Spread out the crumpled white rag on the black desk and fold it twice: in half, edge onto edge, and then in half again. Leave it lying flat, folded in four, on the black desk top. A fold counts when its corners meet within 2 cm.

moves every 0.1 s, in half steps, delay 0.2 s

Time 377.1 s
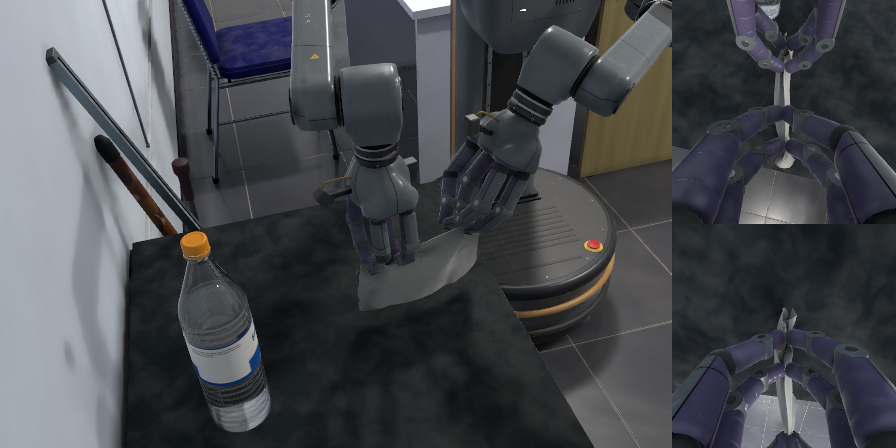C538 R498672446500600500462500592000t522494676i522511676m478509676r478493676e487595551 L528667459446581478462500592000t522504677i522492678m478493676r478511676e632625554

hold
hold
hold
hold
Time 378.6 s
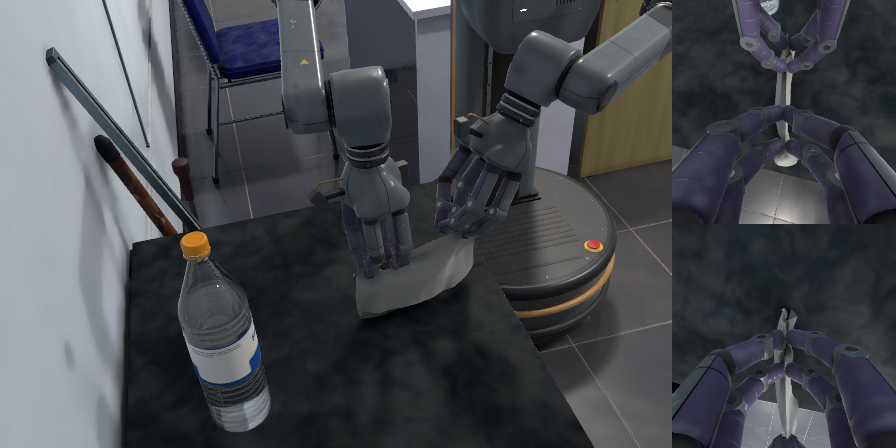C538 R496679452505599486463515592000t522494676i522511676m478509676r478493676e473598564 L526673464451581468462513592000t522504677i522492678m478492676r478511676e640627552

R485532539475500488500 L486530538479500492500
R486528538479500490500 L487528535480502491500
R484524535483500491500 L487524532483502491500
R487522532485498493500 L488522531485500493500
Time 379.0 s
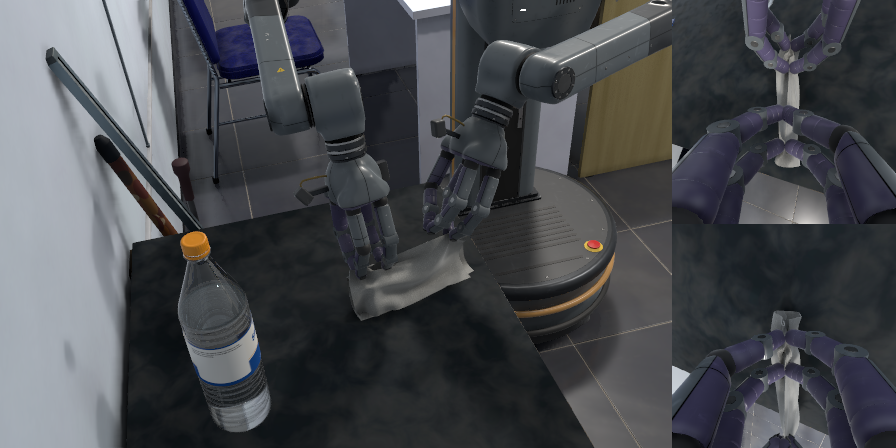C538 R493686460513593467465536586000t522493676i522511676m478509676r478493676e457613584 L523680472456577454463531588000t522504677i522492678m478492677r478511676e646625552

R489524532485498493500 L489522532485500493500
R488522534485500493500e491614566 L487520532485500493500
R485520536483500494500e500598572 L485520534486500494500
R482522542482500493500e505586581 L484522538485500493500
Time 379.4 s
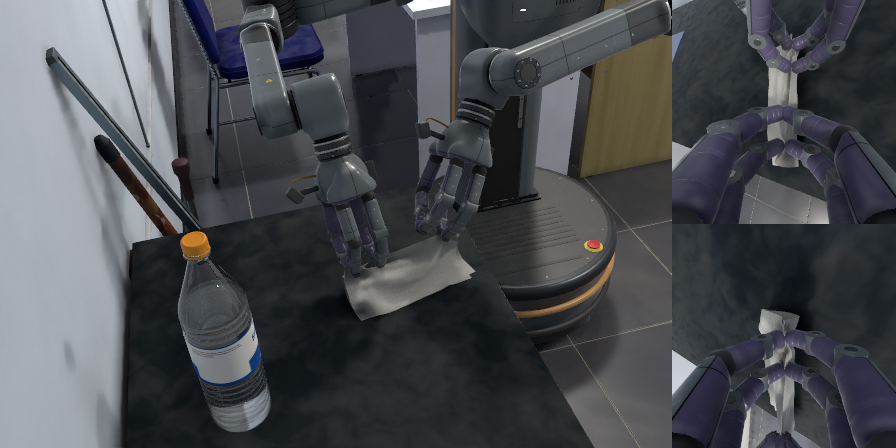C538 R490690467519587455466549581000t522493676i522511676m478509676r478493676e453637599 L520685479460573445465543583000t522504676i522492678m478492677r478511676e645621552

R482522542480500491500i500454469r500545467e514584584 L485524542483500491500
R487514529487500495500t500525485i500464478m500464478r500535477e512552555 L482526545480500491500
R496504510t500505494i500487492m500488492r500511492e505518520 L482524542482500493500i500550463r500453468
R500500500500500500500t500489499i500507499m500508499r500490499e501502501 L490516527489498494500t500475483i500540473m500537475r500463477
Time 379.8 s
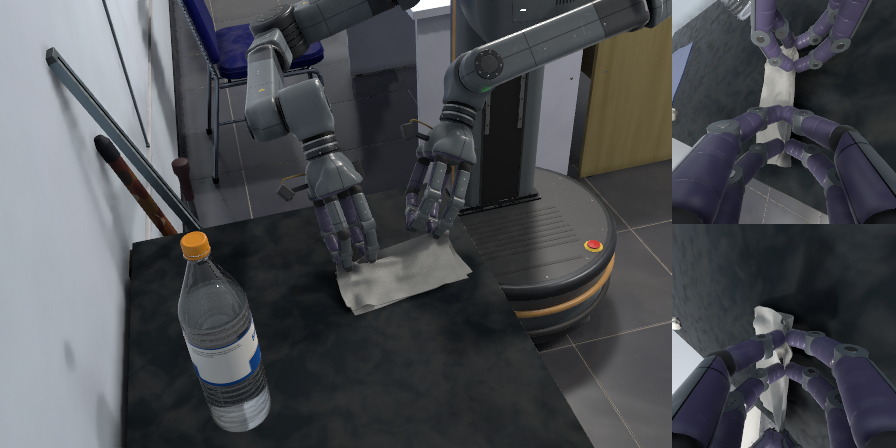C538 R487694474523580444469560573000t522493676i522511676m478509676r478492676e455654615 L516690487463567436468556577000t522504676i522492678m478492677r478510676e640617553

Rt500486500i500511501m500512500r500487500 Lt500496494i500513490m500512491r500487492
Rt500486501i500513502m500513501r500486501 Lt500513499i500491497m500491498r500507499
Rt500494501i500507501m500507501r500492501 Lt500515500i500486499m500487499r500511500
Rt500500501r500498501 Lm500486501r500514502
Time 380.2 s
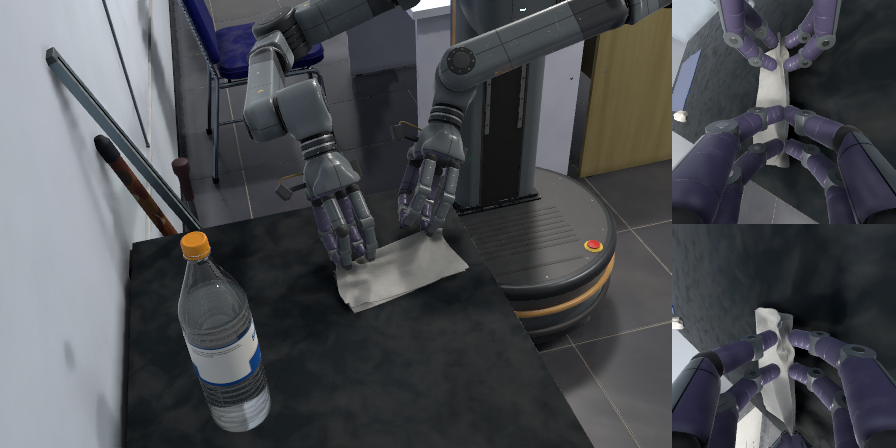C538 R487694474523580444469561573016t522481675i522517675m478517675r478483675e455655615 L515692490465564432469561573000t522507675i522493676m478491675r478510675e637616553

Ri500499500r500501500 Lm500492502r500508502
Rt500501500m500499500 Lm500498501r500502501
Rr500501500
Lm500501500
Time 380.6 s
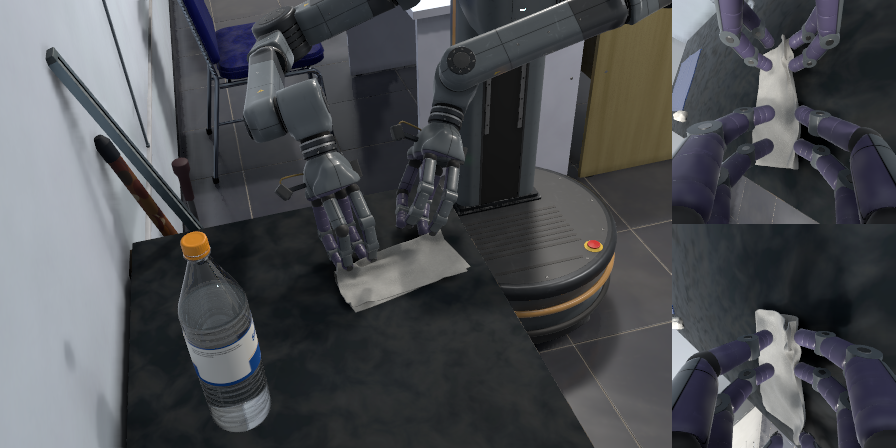C538 R487694474523580444469560573022t522479676i522520676m478521675r478479676e455654615 L515692491465565432469561573022t522521676i522479676m478479676r478521676e637616553

Lr500499500
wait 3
R495480515 L494480517
R489462529500502500500t500496500i500505500m500505500r500496500 L492460532
R492460530503508497500t500487500i500513500m500513500r500487500 L509448541506500503500
R500466520507514496500t500487500i500513500m500513500r500487500 L532444542513500505500
R513474507511522497500 L557446537518500507500
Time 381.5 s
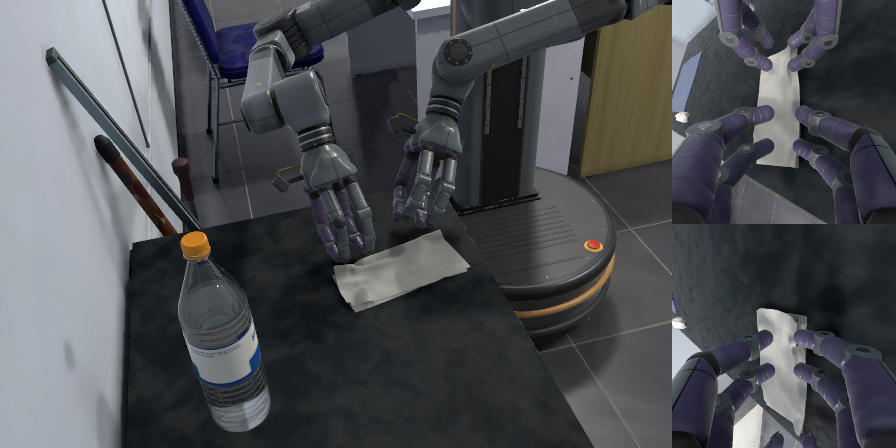C538 R485689478523580444471561574027t522477676i522523676m478523675r478477676e456657619 L514687495465565433469560574022t522521676i522479676m478479676r478521676e640612553

R518482502513528496500 L574444537522500509500
R518482499514530495500 L583442540524500510500
R518482499514532495500 L584442541525500509500
R520484498514532495500 L583444540525500509500
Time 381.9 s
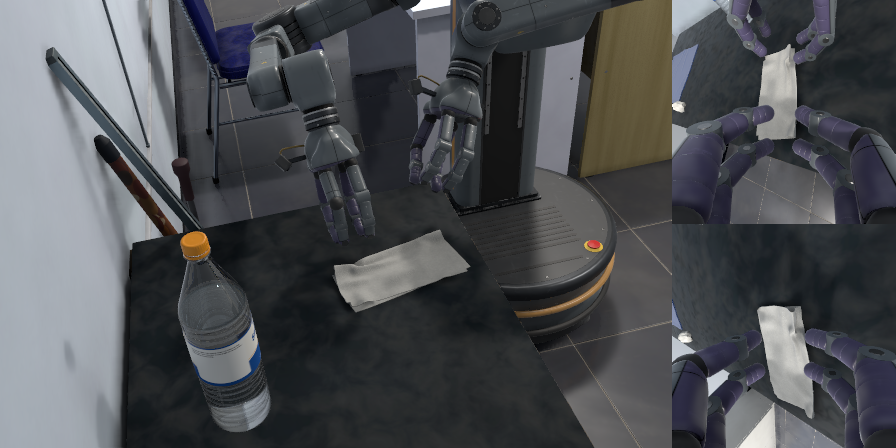C538 R487684480516583447487555582049t522465676i522534676m478534676r478466676e455652615 L527674504461571442466547581022t522521676i522479676m478479676r478521676e660607553

R520486498514530495500 L583444540527500510500
R518484499514530495500 L583444540527500510500
R518482499514530495500 L583442540525500509500
R517482498514530495500 L581444541525500509500
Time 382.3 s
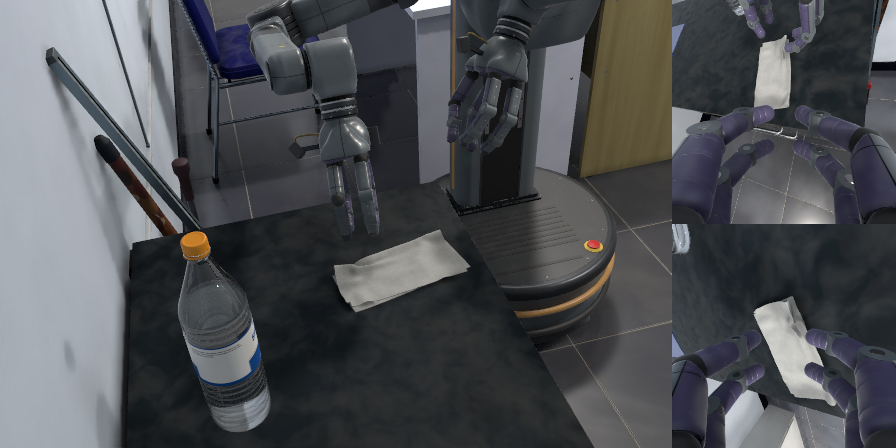C538 R491681480508588453510546588050t522465676i522534676m478534676r478466676e453644608 L545662514455578456463529588023t522521676i522479676m478479676r478521676e683607558

R517484498514530495500 L581444541525500509500
R517486498514532495500 L583444540527502510500
R520484498514532495500 L577448537525502509500
R520484498514530495500 L549470522515500505500
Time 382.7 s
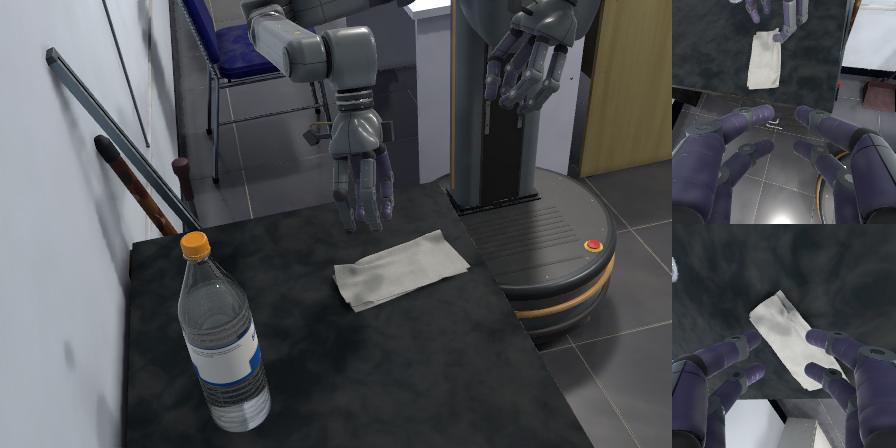C538 R495678480501593462533535587050t522465676i522534676m478534676r478466676e452634600 L563649524449581470461510592023t522521676i522479676m478479676r478521676e702610567

R517484498514530495500 L515490507
R514486497514530495500
R516486496514530495500
R517484498514530495500
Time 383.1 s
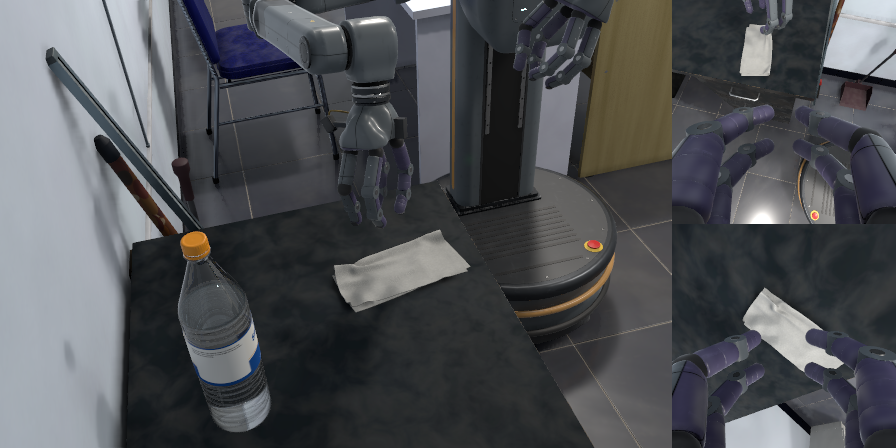C538 R498674480497596473555524580050t522465676i522534676m478534676r478466676e454622591 L571644528446581477462500592023t522521676i522479676m478479676r478521676e707612571

R518484499514530495500
R517484498513530493500e518470466
R516484496513532493500e518472469 L500500500
R517486498514532495500
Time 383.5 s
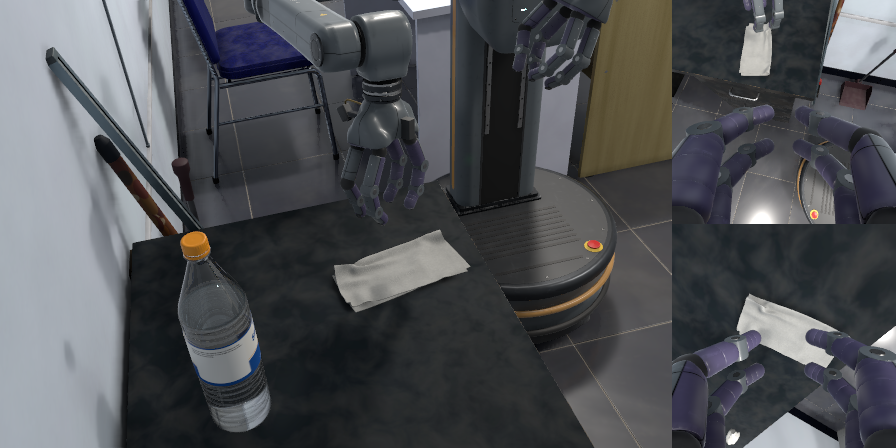C538 R502671479496599484573514567050t522465676i522534676m478534676r478466676e458612584 L571644528447581477462500592023t522521676i522479676m478479676r478521676e707612571

R517484498514530495500
R517484498513530493500
R514486497511528495500
R508492500509516497500
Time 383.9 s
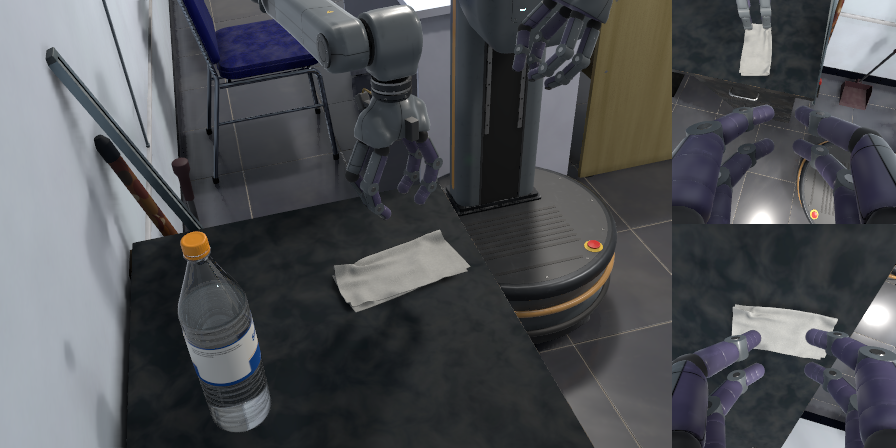C538 R506668479498600495588504548050t522465676i522534676m478534676r478466676e462606577 L571644528447581478462500592023t522521676i522479676m478479676r478521676e707612571

hold
hold
hold
R510510502500516500500t500505500i500495500m500496500r500505500
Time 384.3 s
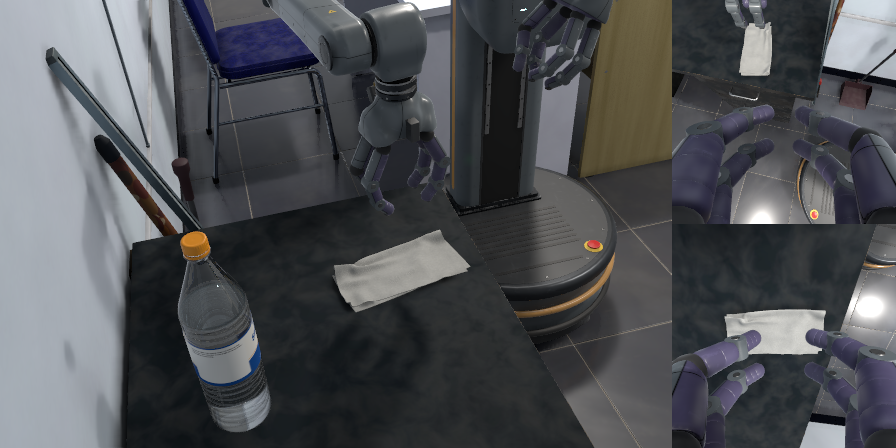C538 R508666479500600500592500539050t522465676i522534676m478534676r478466676e463604575 L571644528447581478462500592023t522521676i522479676m478479676r478521676e707612571

R521520502501532499500
R525522503501536499500t500505500i500495500m500496500r500505500
R525522503501534499500t500501500i500499500m500500501r500501500
R525522503501534499500t500506498i500492498m500492498r500509497
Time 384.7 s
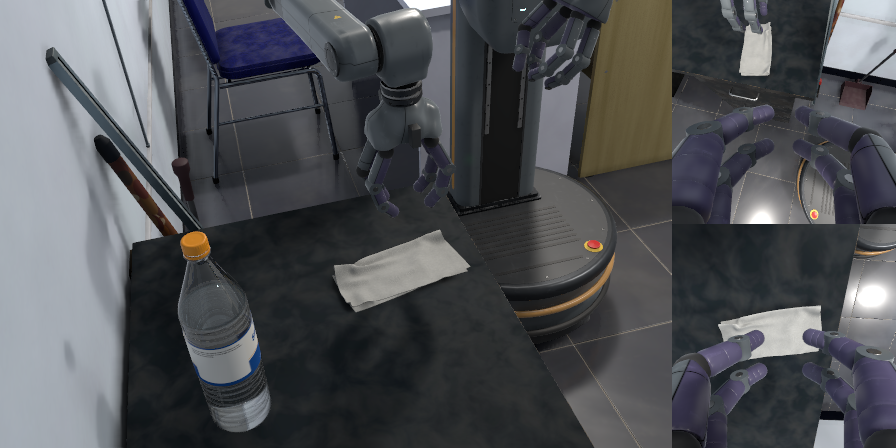C538 R511670479500600501598499520040t522470676i522530676m478531675r478470676e464603574 L571644528447581478462500592023t522521676i522479676m478479676r478521676e707612571

R524522502501536499500t500501500i500499500m500497500r500501500e504506490
R524522502500536500500t500504499i500494499m500494499r500506499e506504489
R525522503500534500500t500498501i500503501m500502501r500497501
R525520503501534499500i500502501
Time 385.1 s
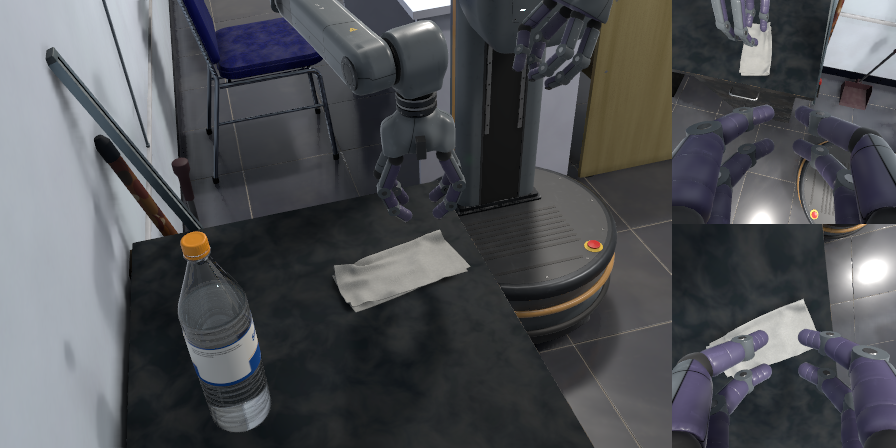C538 R517675480501600502600499493033t522473675i522526675m478526675r478474675e466603572 L571644528447581478462500592023t522521676i522479676m478479676r478521676e707612571

R524520505501536499500i500503501
R523522503501536499500
R524522502501534499500
R525522503501534499500
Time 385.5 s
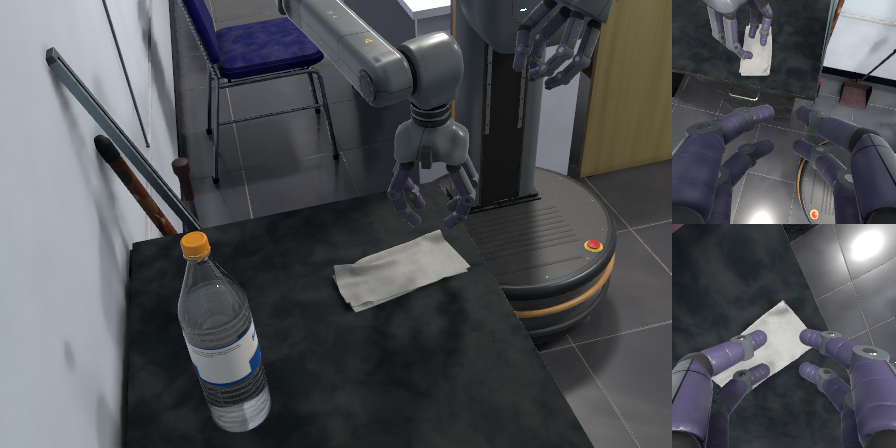C538 R522680481502600503594499466036t522472676i522528676m478528676r478472676e467602570 L571644528447581478462500592023t522521676i522479676m478479676r478521676e707612571

R525522503501534499500
R525520503501534499500
R525520503501536499500
R524522505501536499500
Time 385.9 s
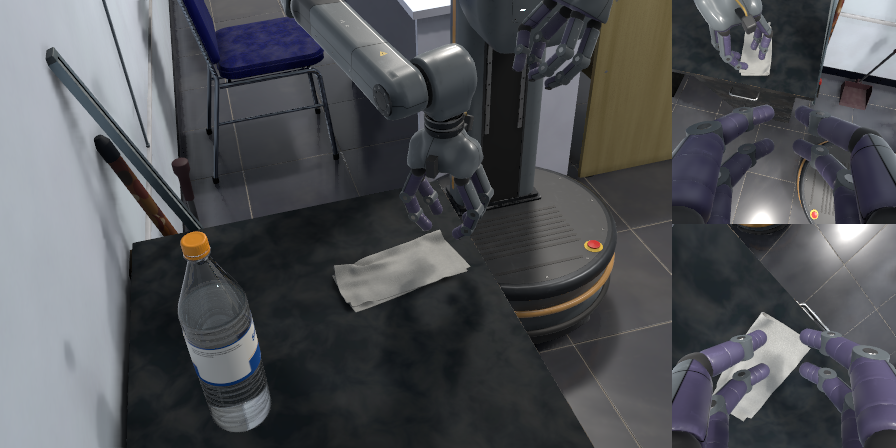C538 R528685481503600503582500442036t522472676i522528676m478528676r478472676e470601567 L571644528447581478462500592023t522521676i522479676m478479676r478521676e707612571

R523522503501534499500e511488492
R521518502500530500500e514482492
R523516503501524499500e523464492
R517512503501520499500e537436492
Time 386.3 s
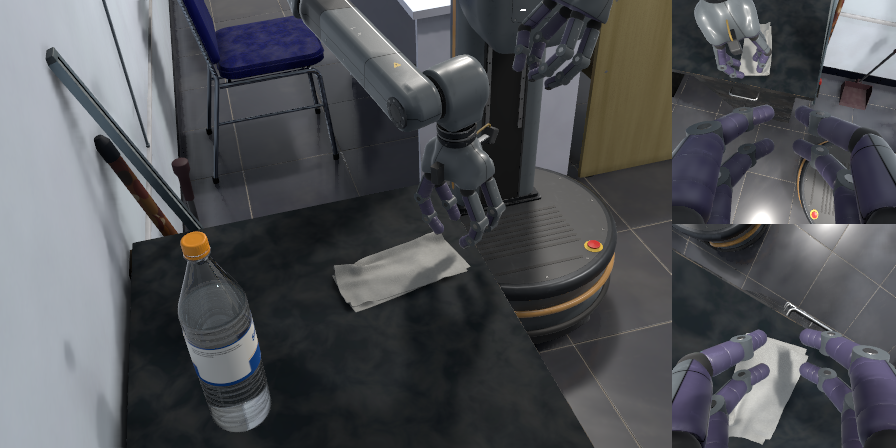C538 R533689482504600504564500423036t522472676i522528676m478528676r478472676e472598565 L571644528447581478462500592023t522521676i522479676m478479676r478521676e707612571

R506506500500514500500e528448498
hold
hold
hold
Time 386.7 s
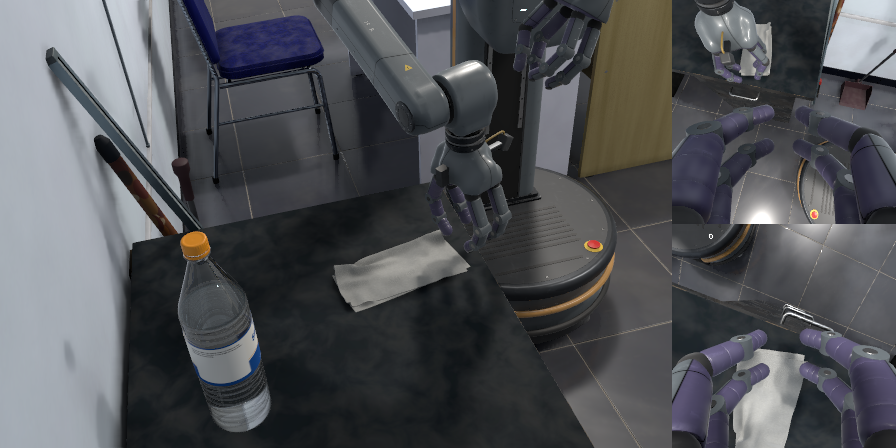C538 R535691482505600504555500417036t522472676i522528676m478528676r478472676e478589563 L572644528446581478462500592023t522521676i522479676m478479676r478521676e707612571

R499516501
R499530501
R499538501
R499536501
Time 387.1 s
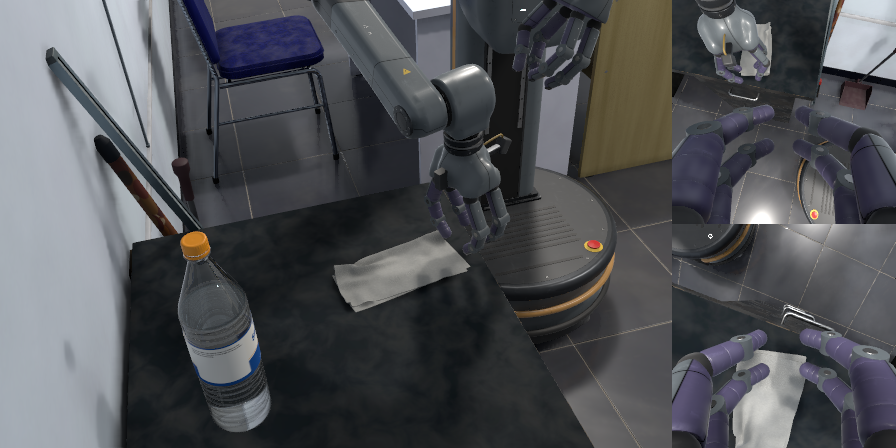C538 R535695482505600504556501417036t522472676i522528676m478528676r478472676e478590563 L571644528446581478462500592023t522521676i522479676m478479676r478521676e707612571

R499522501
hold
hold
Rr500499501
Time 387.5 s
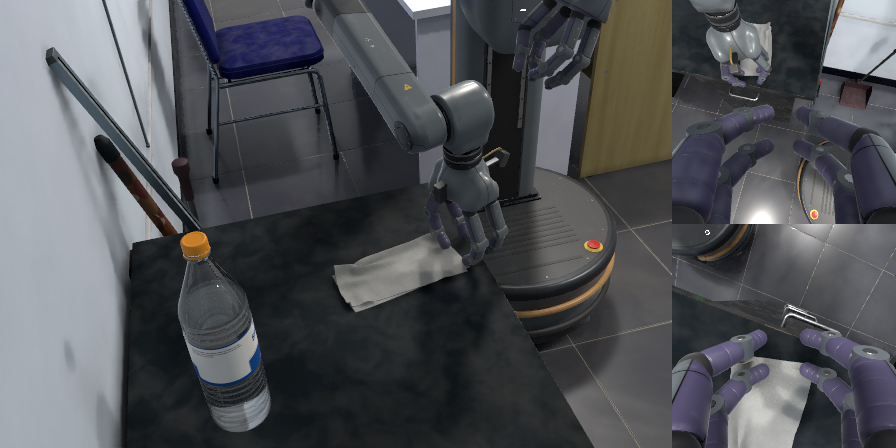C538 R535699482504600504556501417036t522472676i522528676m478528676r478472675e479591562 L571644528447581477462500592023t522521676i522479676m478479676r478521676e707612571

Rt500498500i500502500m500502500r500497501
R500504503
R498506504t500496500i500504500m500505500r500494501
R497506506r500493502
R496506507t500497500i500504500m500506501r500490502
Rt500498500m500506501r500490502
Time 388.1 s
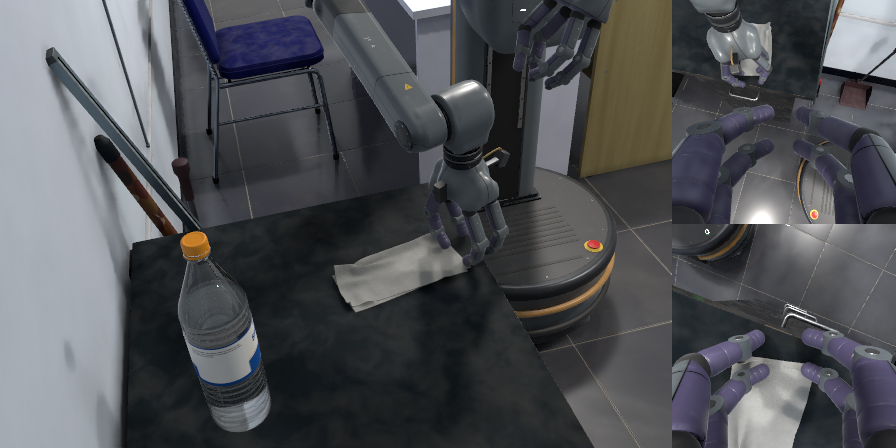C538 R534699483504600503556500417042t522469676i522530676m478530675r478472675e479591562 L571644528447581478462500592023t522521676i522479676m478479676r478521676e707612571

R496506504r500489502
R496506504m500505501r500489502
R497502503r500489502
R496482501
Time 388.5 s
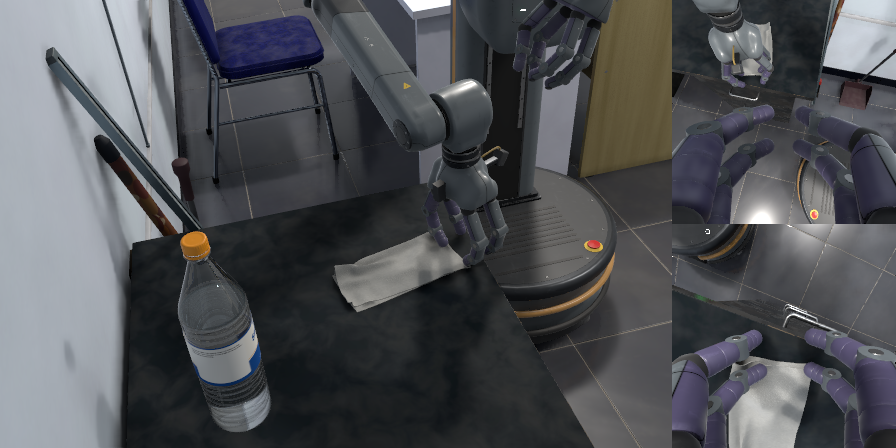C538 R534699483505600503556500417048t522466676i522534676m478534676r478469675e478591562 L571644528446581478462500592023t522521676i522479676m478479676r478521676e707612571

R494462500500498500500t500499500i500501500m500504500r500491502
R492456500499488499500m500499500r500501500
R486466500499476499500r500505499
R480476497499468501500m500497500r500507499
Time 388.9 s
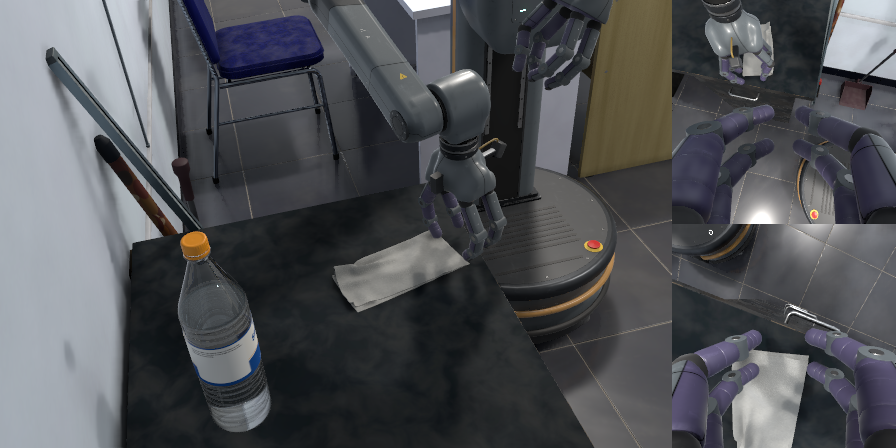C538 R533693483505600503559500419049t522466676i522534676m478538676r478459677e476589565 L571644528446581478462500592023t522521676i522479676m478479676r478521676e707612571

R476480495499466501500
R476480495499464501500e487510510
R475482497499464501500e487512510
R475484497499466501500e489508508
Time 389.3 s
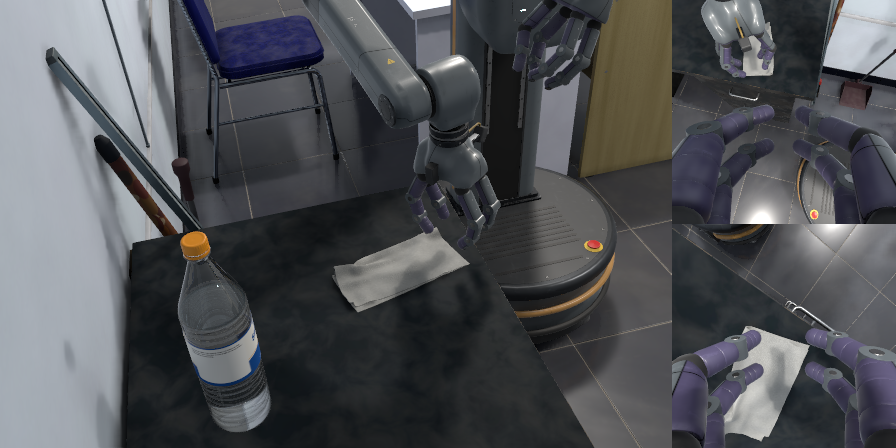C538 R528688483504600503578499437050t522465676i522534676m478535676r478465676e473591568 L571644528446581478462500592023t522521676i522479676m478479676r478521676e707612571

R476482495499466501500
R476480495499464501500
R476482498499464501500
R477482497499466501500
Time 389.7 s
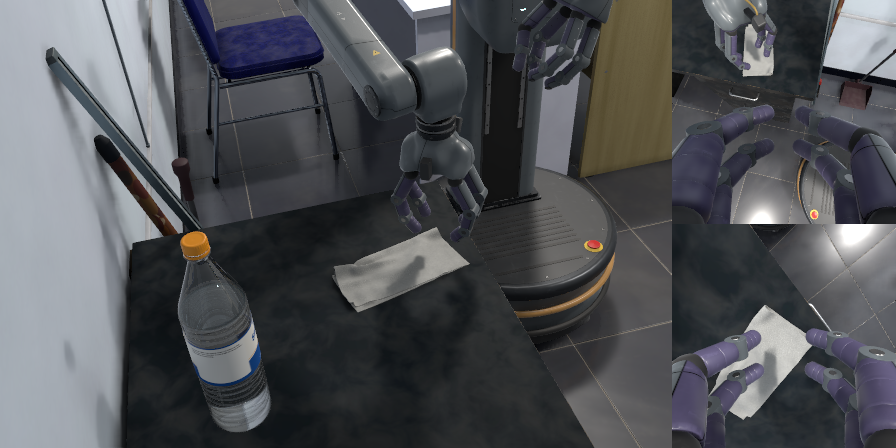C538 R522684482503600502592499461050t522465676i522534676m478535676r478465676e471592570 L571644528447581478462500592023t522521676i522479676m478479676r478521676e707612571

R476482495499466501500
R476480495499464501500
R475482497499464501500
R476482498499466501500
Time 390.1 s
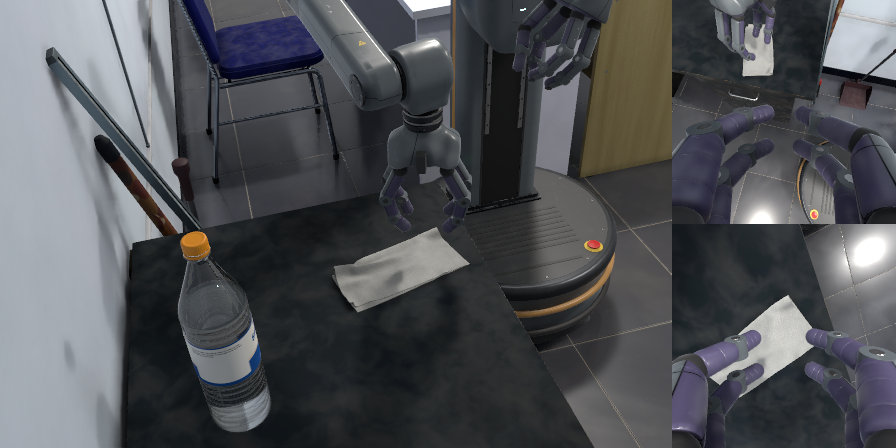C538 R517680481502600501599499487050t522465676i522534676m478535676r478465676e469593573 L571644528446581478462500592023t522521676i522479676m478479676r478521676e707612571

R477482497499466501500e493510507
R476482495500464503500e493510507
R475484497499464501500
R476482495499466501500
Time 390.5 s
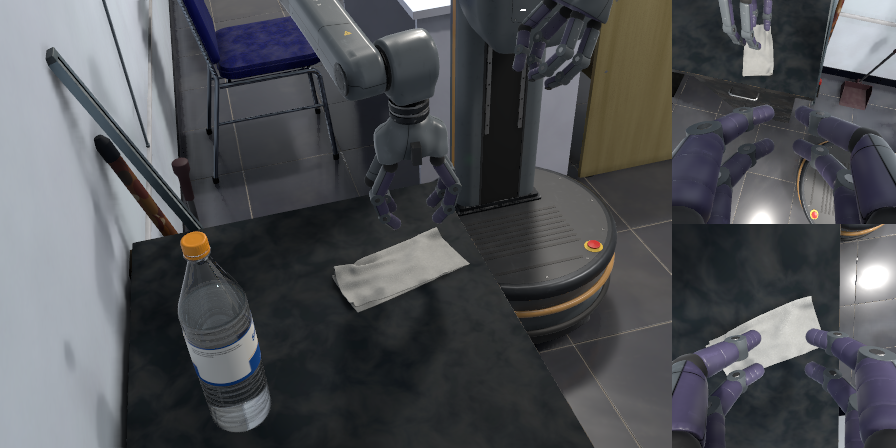C538 R511676480501600501599499515050t522465676i522534676m478535676r478465676e467595575 L571644528447581478462500592023t522521676i522479676m478479676r478521676e707612571

R477482497499468501500
R487488498500480500500
hold
hold
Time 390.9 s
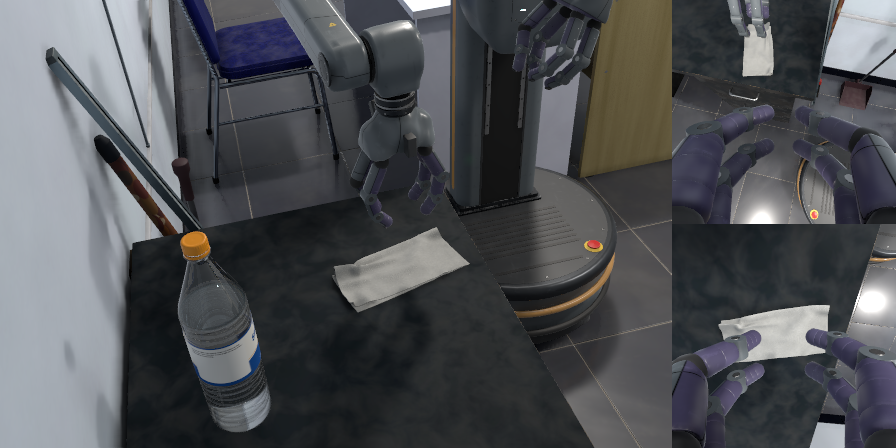C538 R507673479501600500593499537050t522465676i522534676m478535676r478465676e465597577 L571644528447581478462500592023t522521676i522479676m478479676r478521676e707612571

R500500500
R499504499
R497534491500498500500
R498564483500494500500
